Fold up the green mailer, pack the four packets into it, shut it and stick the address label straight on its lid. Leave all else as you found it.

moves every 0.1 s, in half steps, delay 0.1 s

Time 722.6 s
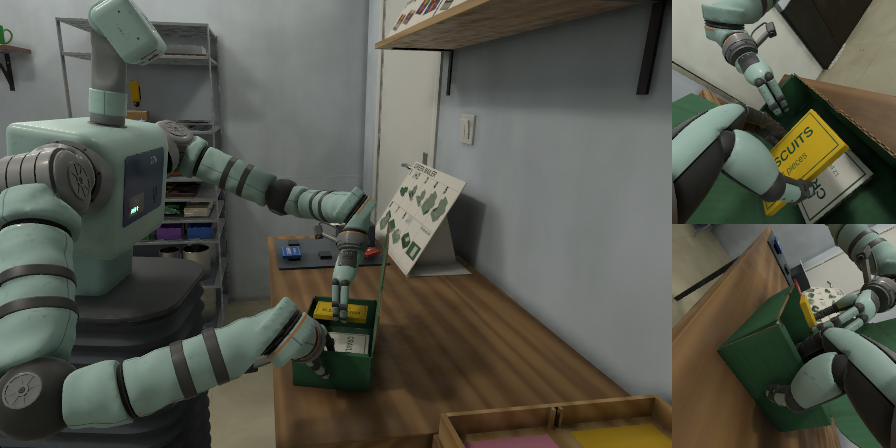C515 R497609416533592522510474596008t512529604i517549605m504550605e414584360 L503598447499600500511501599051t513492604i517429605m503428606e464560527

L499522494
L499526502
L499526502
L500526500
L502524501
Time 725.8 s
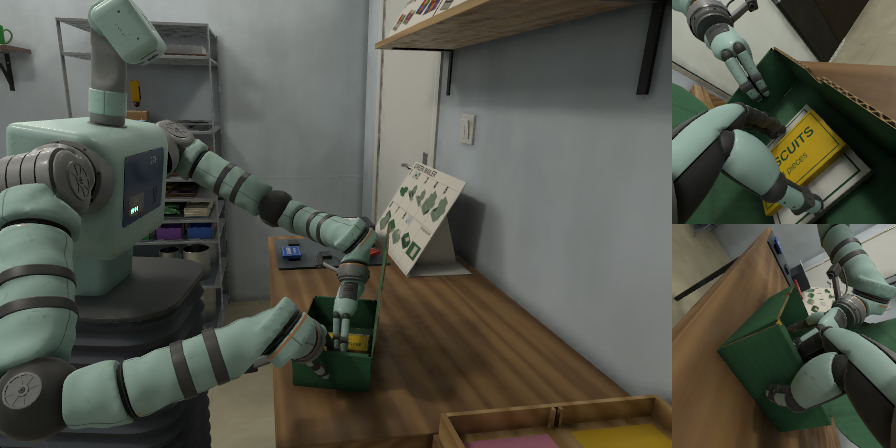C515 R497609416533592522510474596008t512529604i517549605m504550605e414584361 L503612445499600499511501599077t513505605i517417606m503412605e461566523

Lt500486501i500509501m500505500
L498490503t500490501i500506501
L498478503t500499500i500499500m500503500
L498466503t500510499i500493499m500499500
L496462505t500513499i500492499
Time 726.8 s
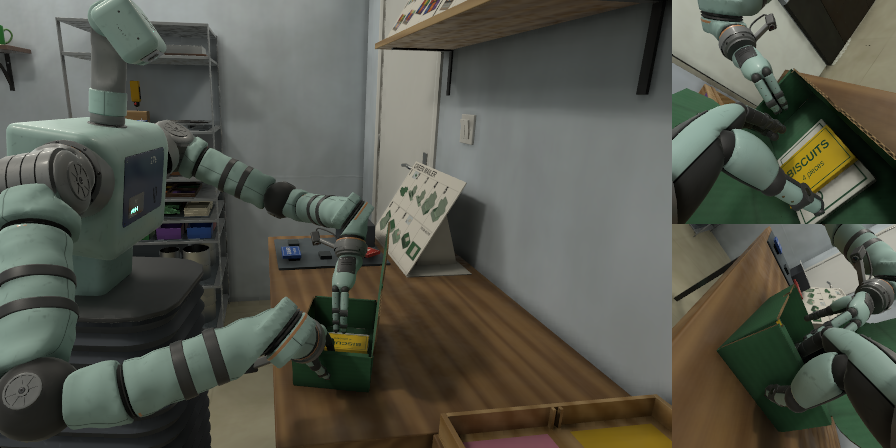C515 R497609417533592522510474596008t512529604i517549605m504550605e414584360 L502597448500600500506500600078t513506605i517416606m503416605e464560532

L496474552499474502500
L502486567499466502500
L505488572500464500500
L503488572500464500500
L500492573502464501500
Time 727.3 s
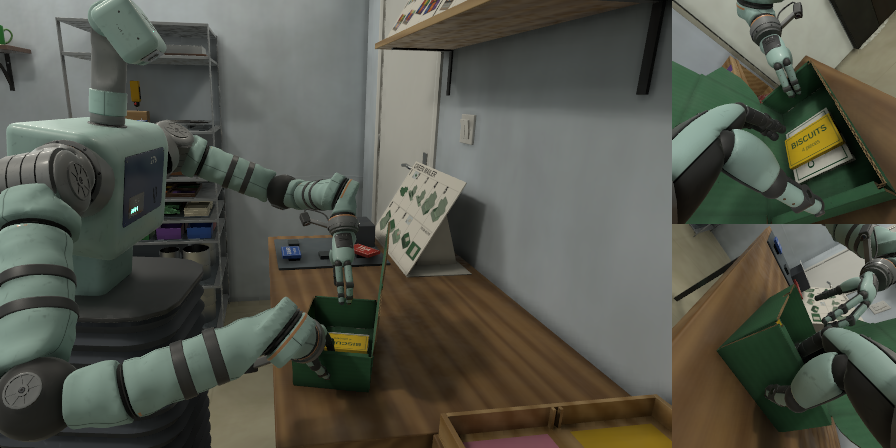C515 R497609417533592522510474596008t512529604i517549605m504550605e414584360 L502591464500600499477501597078t513506604i517416606m503416605e461559551

L501490574500464503500
L504486574499464502500
L504484571500464500500
L504486571502464501500
L505492566502466501500
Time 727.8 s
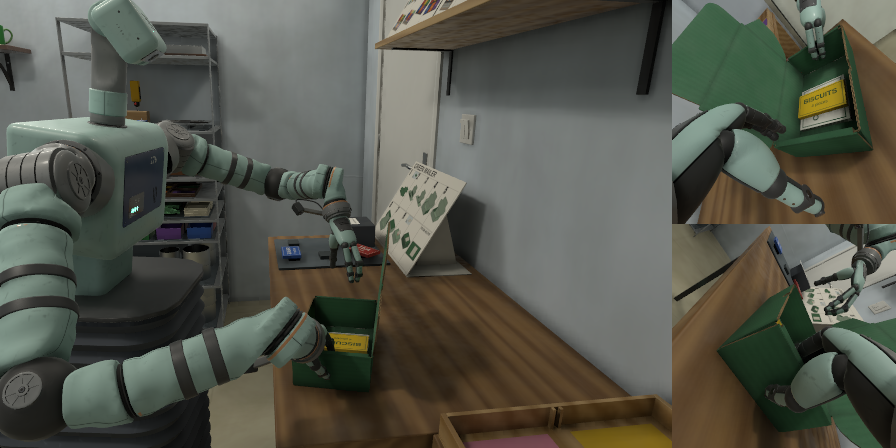C515 R497609417533592522510474596008t512529604i517549605m504550605e414584360 L503589484500600499445501584078t513506604i517416606m503416605e454557568

L507498560500466500500
L506500558500466500500
L506500558500468500500e477500530
L507500560500468500500
L507498560503466500500
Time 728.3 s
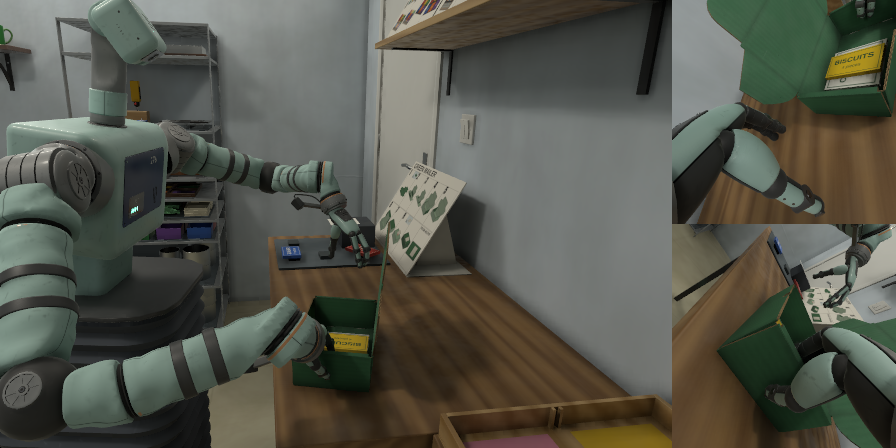C515 R497609417533592522510474596008t512529604i517549605m504550605e414584360 L506589501500600498421501562078t513506604i517416606m503416605e447556578

L505498559503466500500
L505502556500466500500
L505504556500466500500
L505504559500466500500
L507502560500466500500
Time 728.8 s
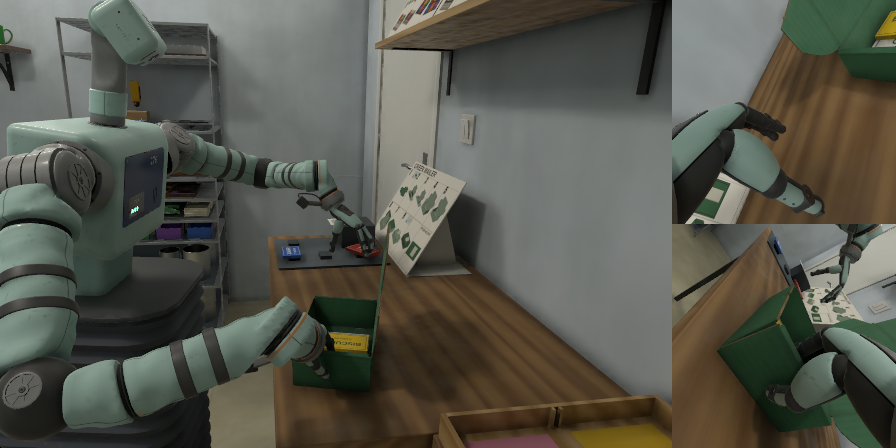C515 R497609417533592522510474596008t512529604i517549605m504550605e414584360 L508590517500600499406501533078t513506604i517416606m503416605e441553585

L505500559500466500500
L506500558503466500500
L508500559503466500500
L508502556500468500500
L508502556500466500500
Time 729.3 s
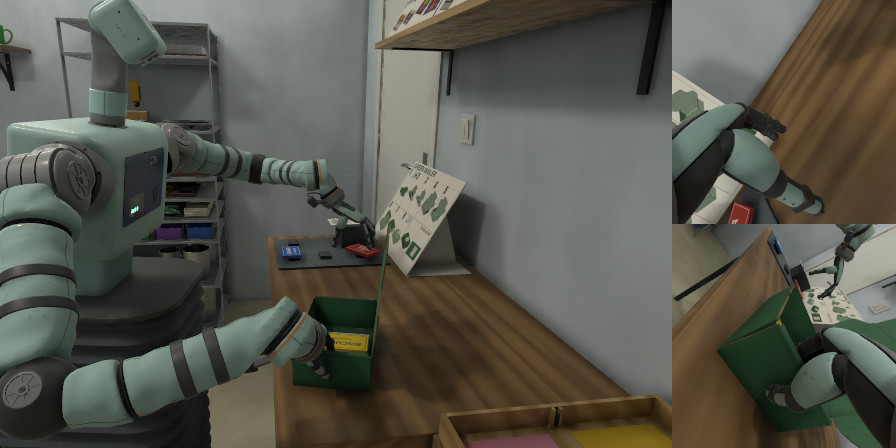C515 R497609417533592522510474596008t512529604i517549605m504550605e414584360 L510591535501600499400500498078t513506604i517416606m503416605e436551590

L508500556500466500500
L506500555501466498500
L507502553503466500500
L509502554502466501500
L508502556500466500500
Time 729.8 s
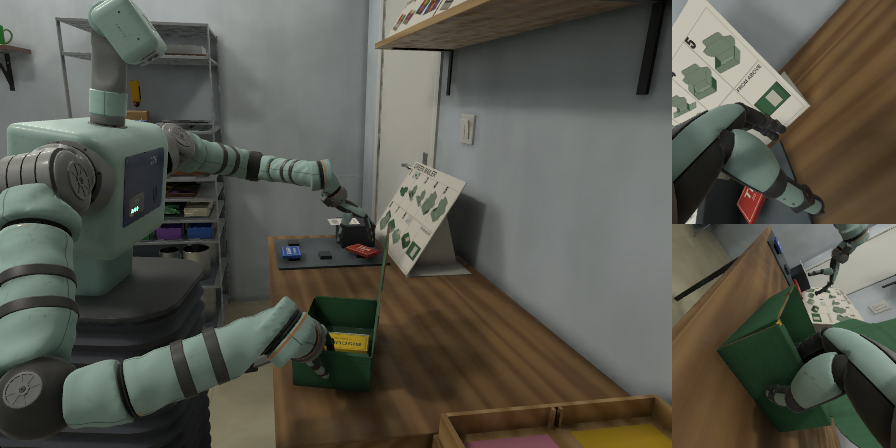C515 R497609417533592522510474596008t512529604i517549605m504550605e414584360 L513592549501600499405500469078t513506604i517416606m503416605e434549592

L508500556501466498500
L506504555501472498500
L507512553500478500500
L508518552500482500500
L507518550501484498500
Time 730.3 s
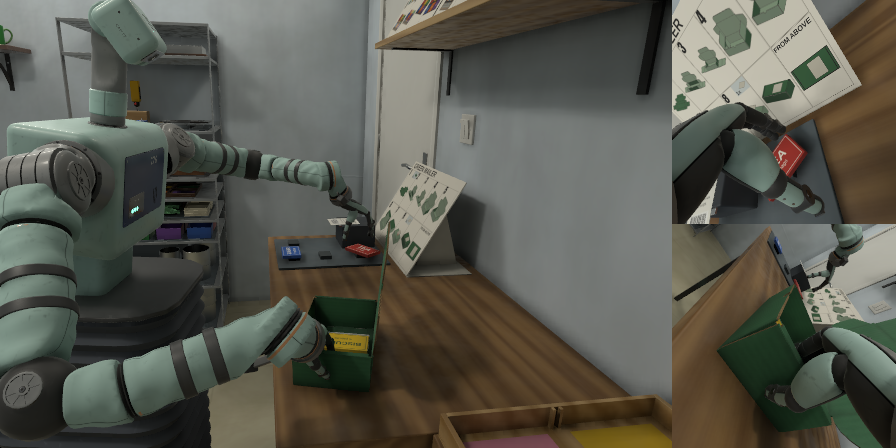C515 R497609417533592522510474596008t512529604i517549605m504550605e414584360 L515595564501600499417500444078t513506604i517416606m503416605e432549593

L508518549503484500500
L510522550502484501500
L509522547500484500500
L510520546501484498500
L506514535501488498500
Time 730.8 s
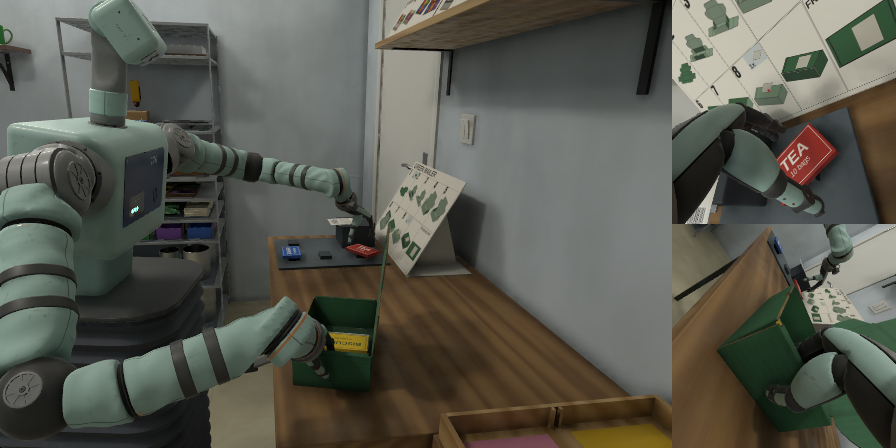C515 R497609417533592522510474596008t512529604i517549605m504550605e414584360 L518601578500600500426500432078t513506604i517416606m503416605e432552592

L501506516
hold
L498496499
hold
L498502499
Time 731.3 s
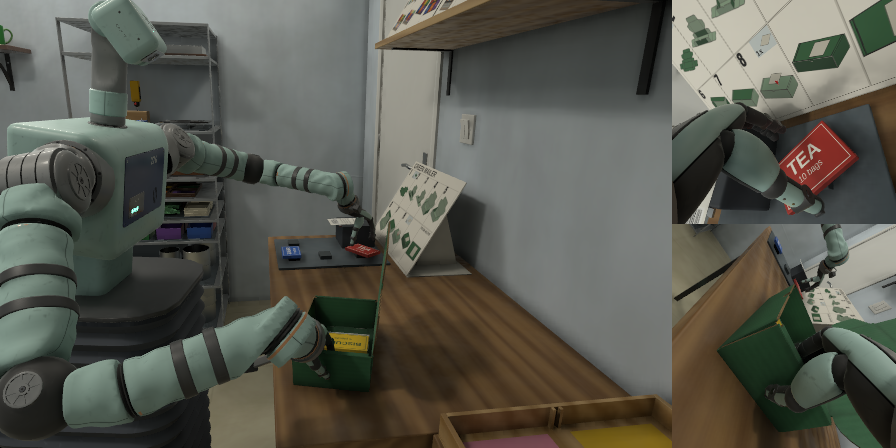C515 R497609417533592522510474596008t512529604i517549605m504550605e414584360 L519603581501600500429501430078t513506604i517416606m503416605e432552592

L497510500
L498516503
L498518503
L497520500
L497520498
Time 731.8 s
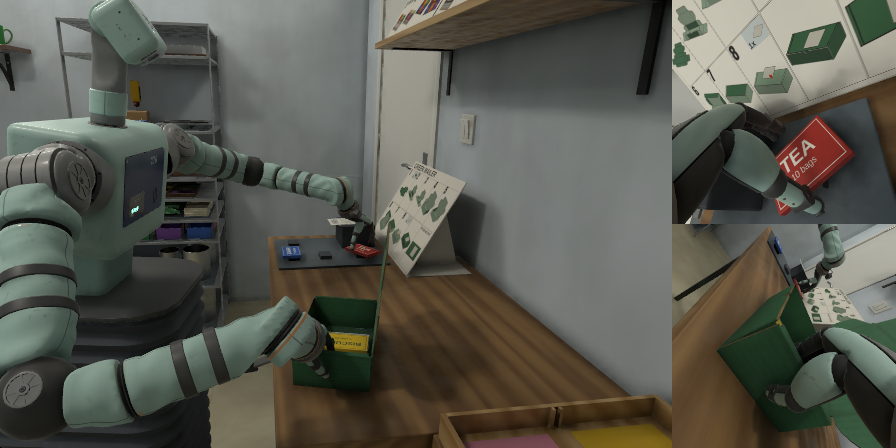C515 R497609417533592521510474596008t512529604i517549605m504550605e414584360 L519608582501600500429501430078t513506604i517416606m503416605e432554591

L497514498
L497504498
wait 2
Lt500497500i500501500m500503500
Lt500491500i500506500m500508500
Lt500488500i500510500m500512500
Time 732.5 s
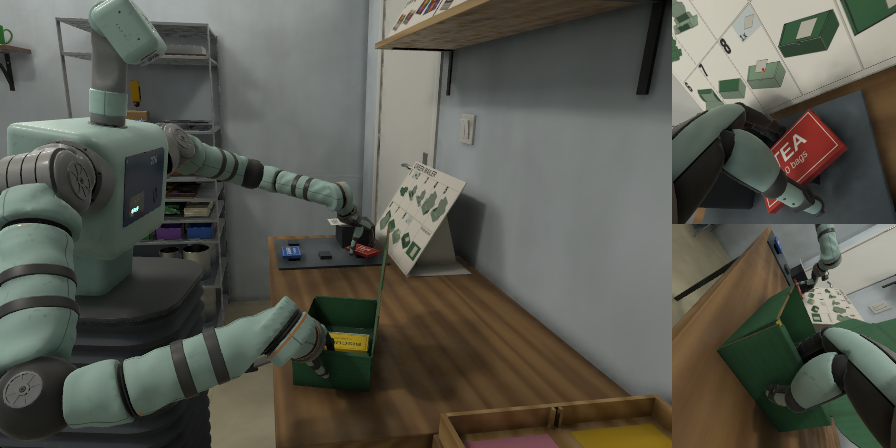C515 R497609417533592521510474596008t512529604i517549605m504550605e414584360 L519611581501600500429501430075t513505605i517417606m503417605e432556591

Lt500489500i500510499m500512500
Lt500489500i501509499m500512500
Lt500499500i501509500m500500499
Lt500494500i500499500m500500499
Lt500488499i500501500m500501499
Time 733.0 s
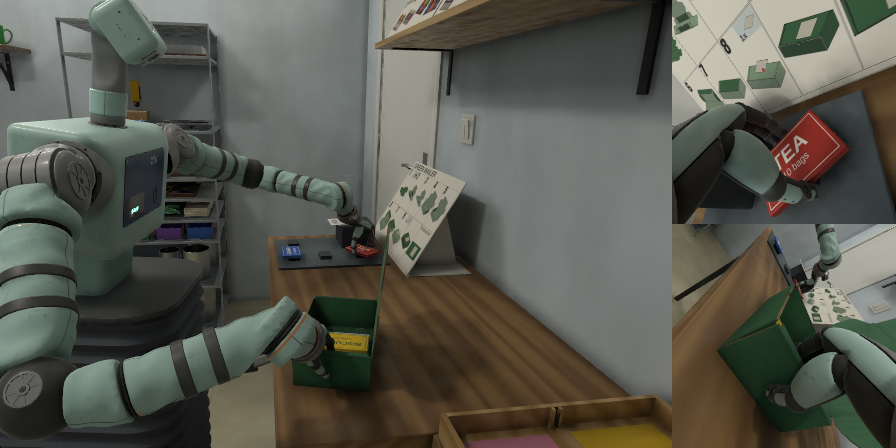C515 R497609417533592522510474596008t512529604i517549605m504550605e414584360 L519610581501600500429501430055t513496605i518429605m503428605e432556591

Lt501483499i499504500m500504500
Li499507500m500505500
Li499510500m500508500
hold
Li500510500
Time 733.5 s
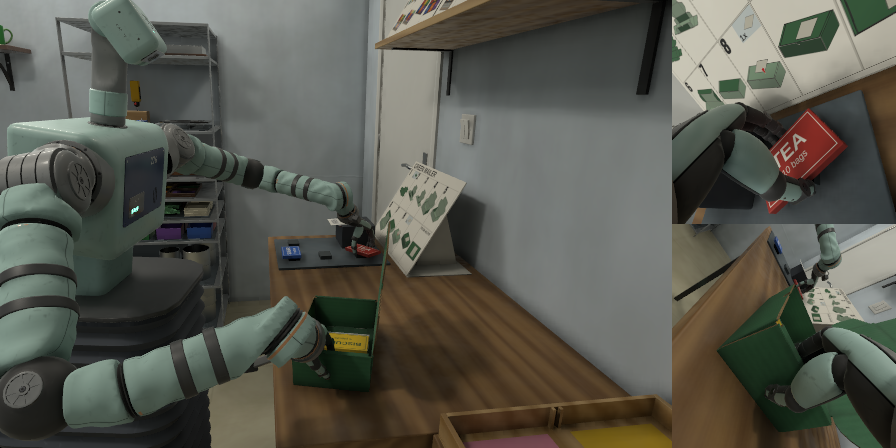C515 R497609417533592522510474596008t512529604i517549605m504550605e414584360 L519610581501600500429501430053t513493605i517427605m503427605e432556591

Lt500486499
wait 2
L498494499
L498492499
L498490499
L498488499
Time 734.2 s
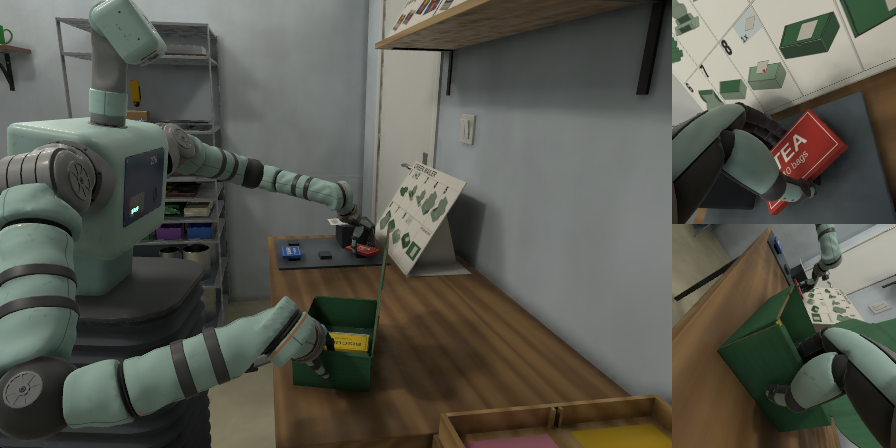C515 R497609417533592522510474596008t512529604i517549605m504550605e414584360 L519609581501600500429501430053t513493605i517427605m503427605e432555591

L499484502
L499480502
L498480499
L498482499
hold
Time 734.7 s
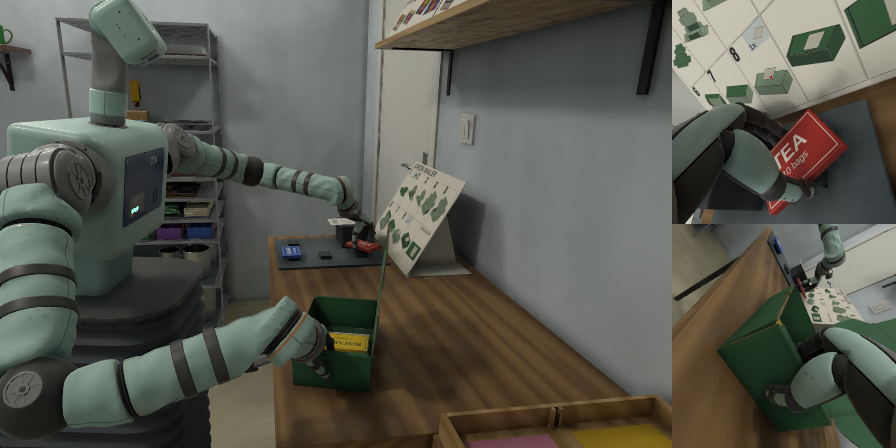C515 R497609417533592522510474596008t512529604i517549605m504550605e414584360 L519606581501600500429501430053t513493605i517427605m503427605e432553592

L497494500
hold
hold
L495486486
L491474473500504500500
L493468467500506500500
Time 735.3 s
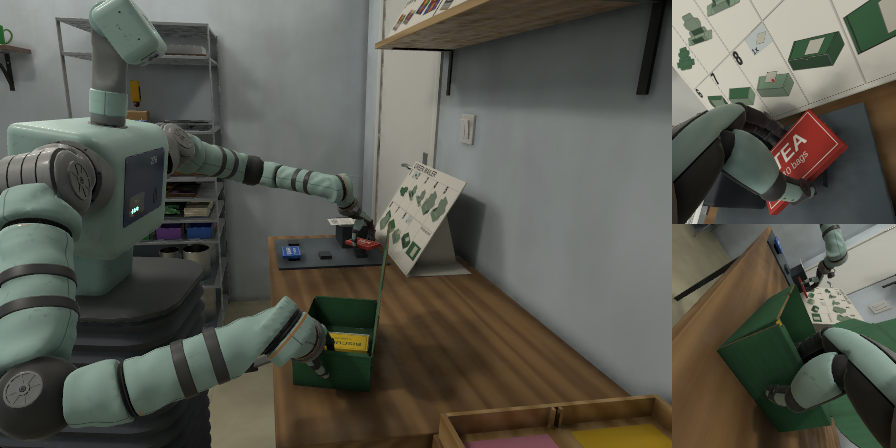C515 R497609417533592521510474596008t512529604i517549605m504550605e414584360 L518603579501600500428501431053t513493605i517427605m503427605e432553592

L495468461500506500500
L491474443500514500500
L484478425500522500500t499485499m501507499
L479480419500526500500
L479480419499526502500
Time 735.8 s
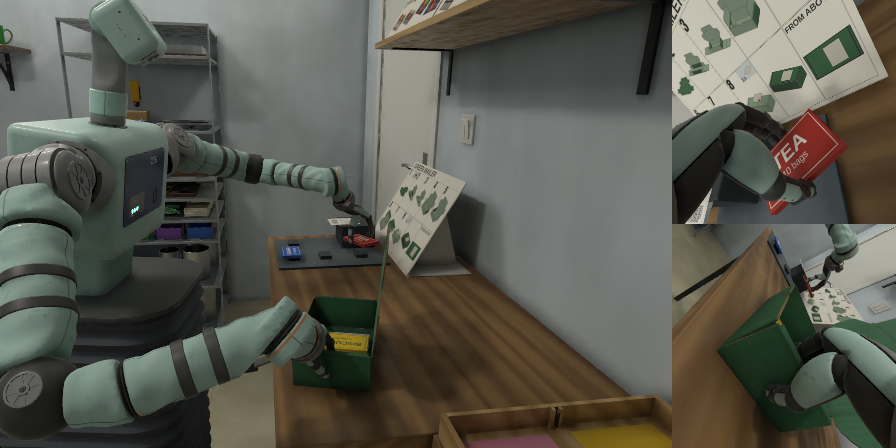C515 R497609417533592522510474596008t512529604i517549605m504550605e414584360 L515597562501600501418501443053t513493605i517427605m504427605e434552591

L480478417499526502500
L480478417499524502500
L483482419497522500500
L487486422498518499500
L487490422500516500500
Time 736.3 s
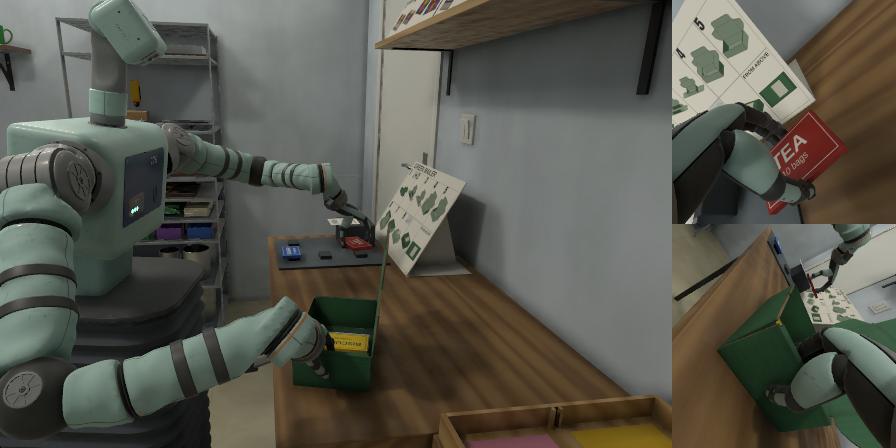C515 R497609417533592521510474596008t512529604i517549605m504550605e414584360 L511592540501600500408501461053t512493605i518428606m504427605e439554587

L487494422500516500500
L485494423500516500500
L487492425499516502500
L487492425499516502500t502485499
L487494425500516500500
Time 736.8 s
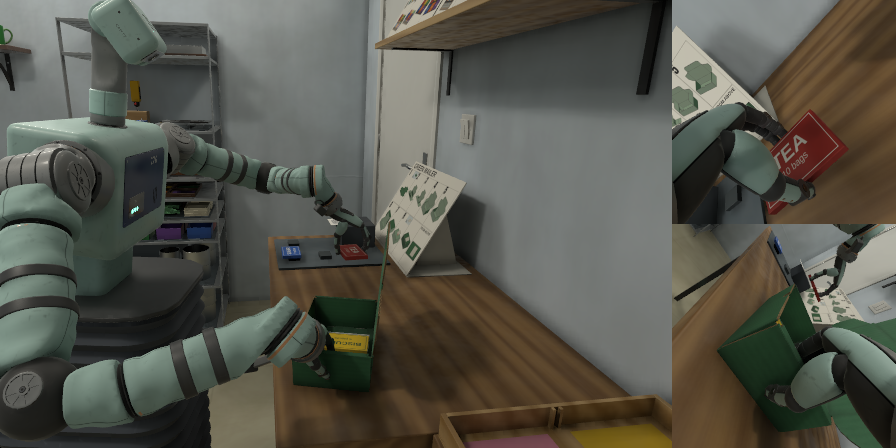C515 R497609417533592521510474596008t512529604i517549605m504550605e414584360 L508591518500600500403500476053t512493605i518428606m504427605e447557577

L487496425498516499500
L488496423498516499500
L491494423500516500500
L493492424500514500500
L491492423497514500500
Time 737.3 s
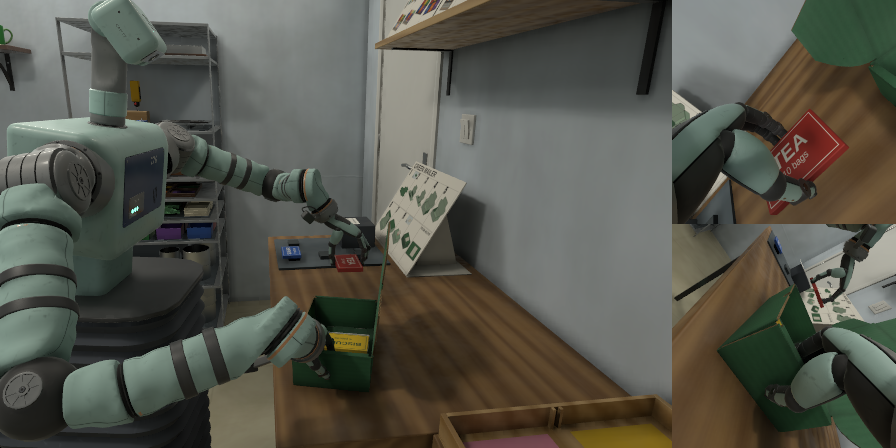C515 R497609417533592522510474596008t512529604i517549605m504550605e414584360 L506591497501600500400501490053t513493605i518428606m504428605e456560563

L491496423497516500500
L491498426500514500500
L492500428500510500500
L494500432498510499500
L494498435498510499500
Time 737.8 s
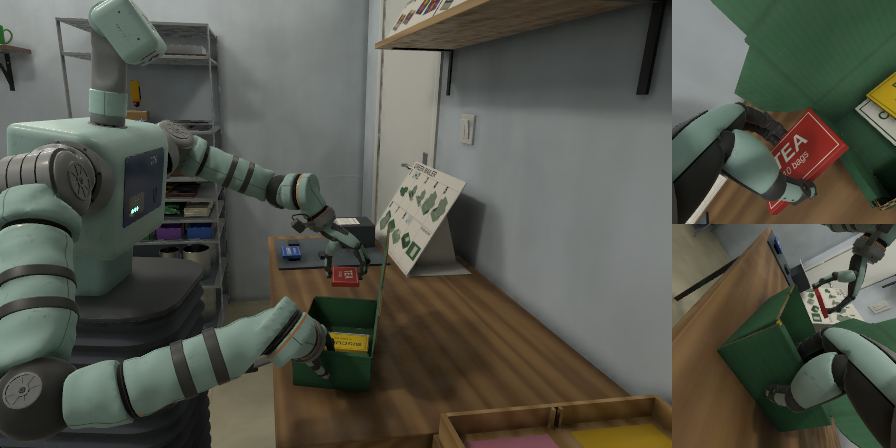C515 R497609417533592522510474596008t512529604i517549605m504550605e414584360 L504591476500600500400500502053t513493605i518428606m504428605e461561548

L493498434498508499500
L492498431498508499500
L491500433500510500500e510492444
L491504436500510500500
L497512445
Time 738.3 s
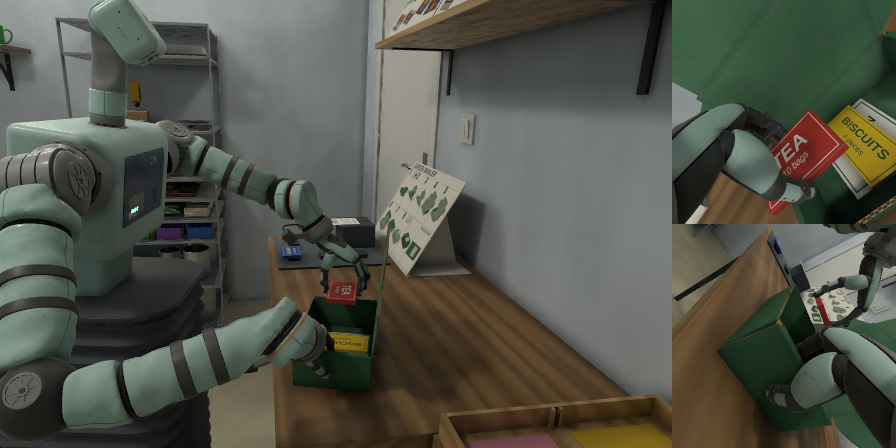C515 R497609416533592522510474596008t512529604i517549605m504550605e414584360 L503592457500600500401500511053t513493605i518428606m504428605e464560532

L499518452
L500520457
L499520462
L497518478
L496516495
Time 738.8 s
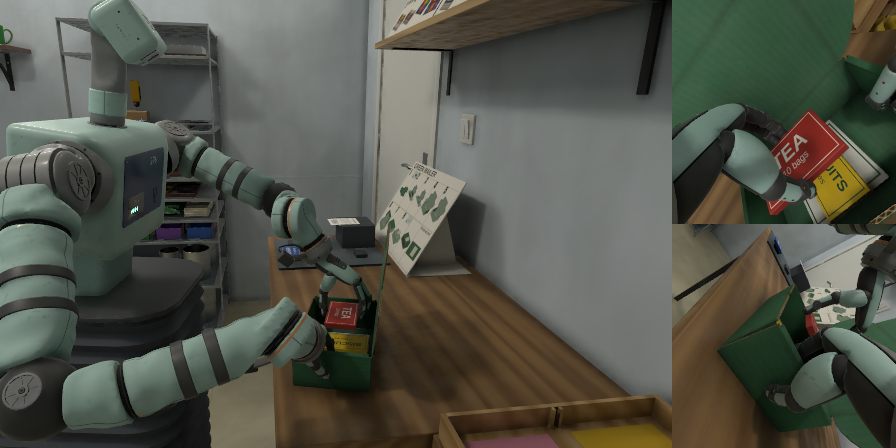C515 R497609416533592522510474596008t512529604i517549605m504550605e414584360 L503598446500600500401500511053t513493605i518428606m504428605e463561521

L496518502
L498520503498500499500
L499522502
L499522502
L499516504
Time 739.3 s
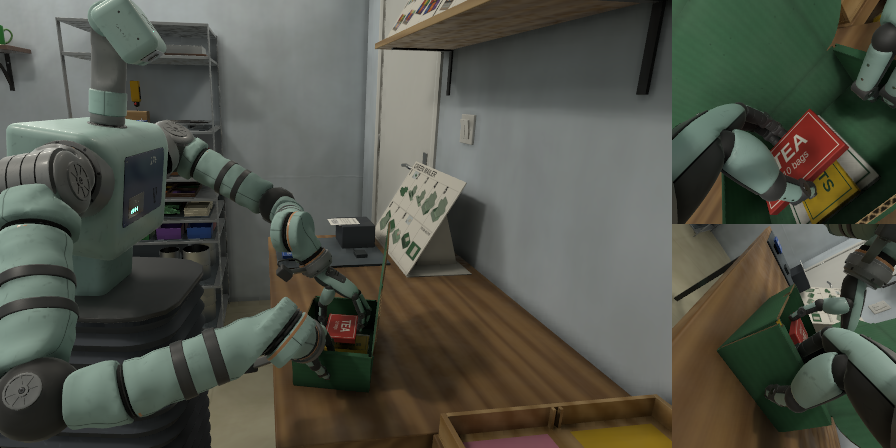C515 R497609416533592522510474596008t512529604i517549605m504550605e414584360 L503605446500600499401500511053t513493605i518428606m504428605e461564521

L499510504
L498508503
L496510502
L496508502
L496506502
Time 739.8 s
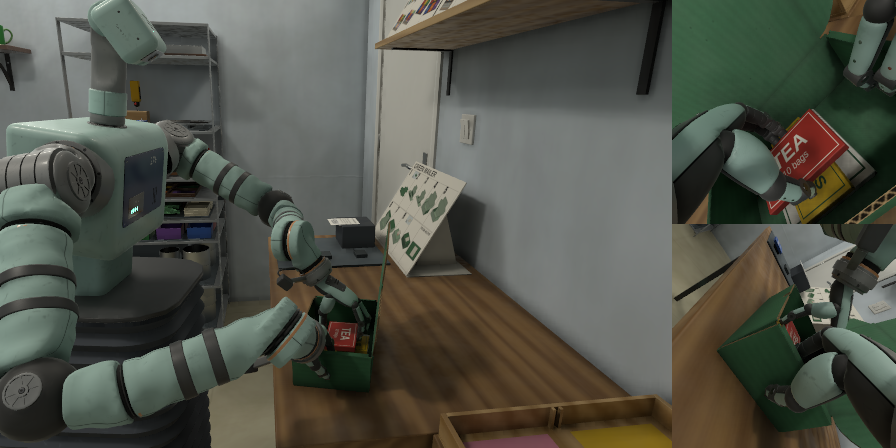C515 R497609416533592522510474596008t512529604i517549605m504550605e414584360 L503609446500600499401500511053t513493605i518428606m504428605e461566522

L497502500
hold
hold
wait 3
L496498505
hold
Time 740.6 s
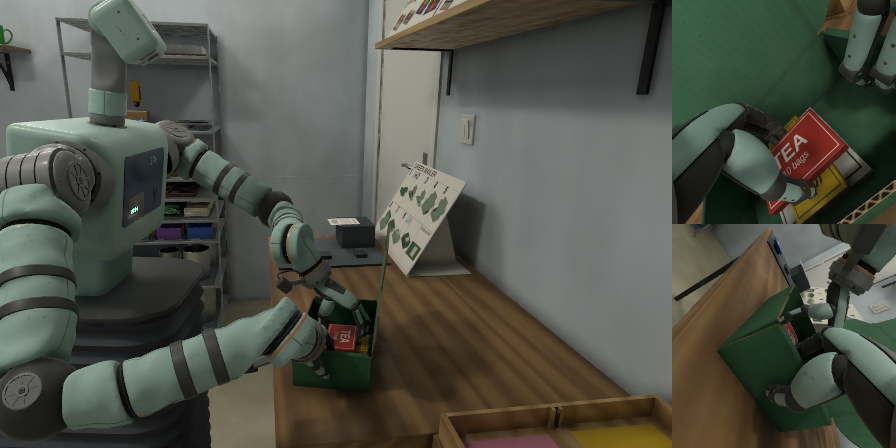C515 R497609416533592522510474596008t512529604i517549605m504550605e414584360 L503609446501600499401501511053t513493605i518428606m504428605e460566522

hold
hold
Lt500492500i500504500m500503499
Lt500499500i500500501m500500501
Lt500501500i500499500m500499500
Lt500502500i500498500m500498500
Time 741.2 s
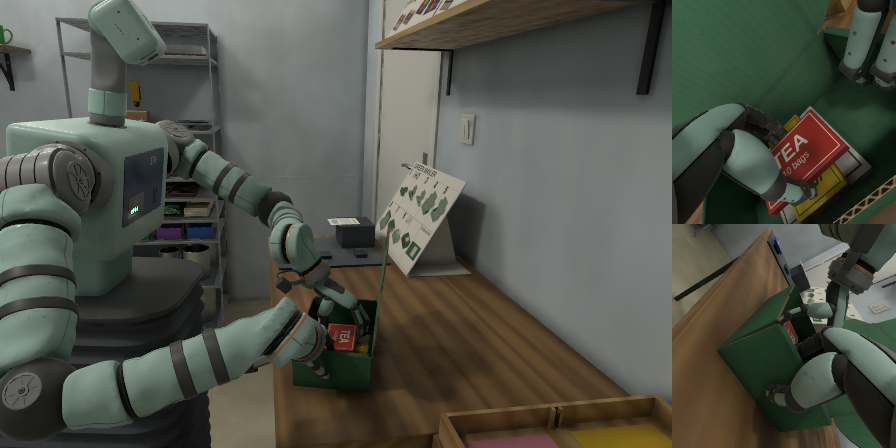C515 R497609416533592522510474596008t512529604i517549605m504550605e414584360 L502609446501600499401501511055t513495605i518426606m504427605e460566522

Lt500502500i500498500m500497500
Lt500502500i500497500m500497500
Lt500507500i500492500m500491500
Li500492499m500490500
Li500496500m499491500
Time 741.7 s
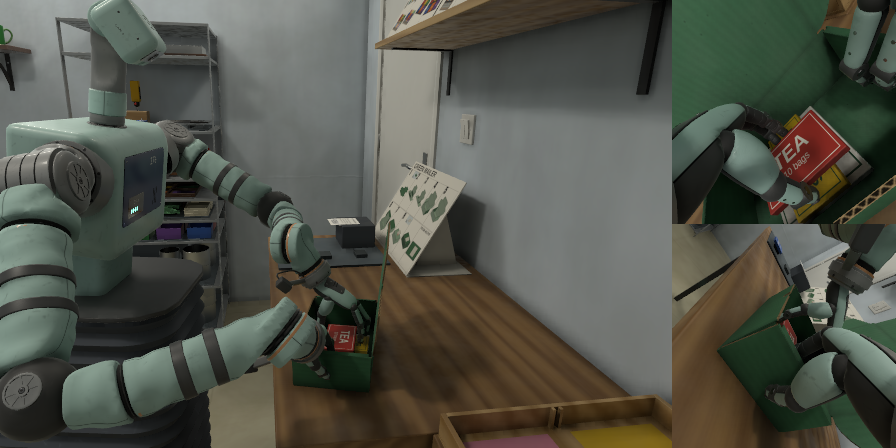C515 R497609416533592522510474596008t512529604i517549605m504550605e414584360 L503609446501600499401501511069t513501605i518419606m504420605e460566522

Lm499494500
Lt499500500i500501500
Lm500499500
hold
Lm500501500
Lm500502500
Lm500503500
Lm500503500
L498488503t500502500i500498500m500501500
